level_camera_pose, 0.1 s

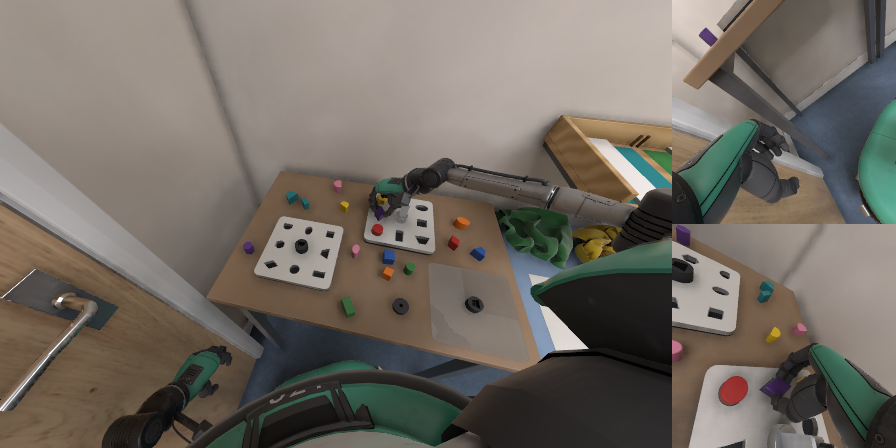R 150 511 468, -1 100 0, -73 -1 69, 22, tips 16 28 124, 24 66 126, 6 65 125, -10 43 56, -22 42 51. L -289 709 62, -1 100 -1, -21 -1 -98, 40, tips 15 -19 125, 21 -74 125, 4 -74 125, -12 -75 122, -27 -77 109. Base. Camera 1353, 1 78 63, 100 -2 0
R537628367499600500427499569022t500500500i500500500m500500500r500500500l500500500 L428677265499600499479499402040t500500500i500500500m500500500r500500500l500500500 B500500500

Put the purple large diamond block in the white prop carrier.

R537628367499600500428499569007t501505499i499498499m500497499 Lt501500499m500499500
